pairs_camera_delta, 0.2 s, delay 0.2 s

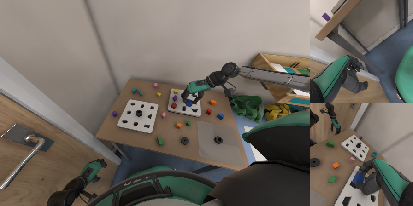R 189 -8 556, -2 63 78, -99 -14 9, 22, tips 15 28 124, 24 65 125, 6 65 125, -10 40 60, -21 40 54. L -303 393 586, -3 63 78, -21 76 -62, 40, tips 15 -19 125, 21 -74 125, 4 -74 125, -12 -75 122, -27 -77 109. Base. Camera 1353, 2 -63 -78

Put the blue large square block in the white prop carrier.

R: position x=+64 y=-59 z=+26 rotation rx=+0.1 ry=+1.6 rz=+2.2 grip=-14 thumb thumb_x=+2 thumb_y=+13 thumb_z=-3 index index_x=-1 index_y=-7 index_z=-2 middle middle_x=+0 middle_y=-7 middle_z=-2 ring ring_x=+0 ring_y=+2 ring_z=-3 little little_x=+0 little_y=+2 little_z=-2 | L: position x=+0 y=+0 z=+0 thumb thumb_x=+1 thumb_y=+0 thumb_z=-1 index index_x=+0 index_y=+0 index_z=+0 middle middle_x=+0 middle_y=-1 middle_z=+0 ring ring_x=+0 ring_y=+0 ring_z=+0 little little_x=+0 little_y=+0 little_z=+0 | base forward=+0 left=+0 turn_left=+0.0
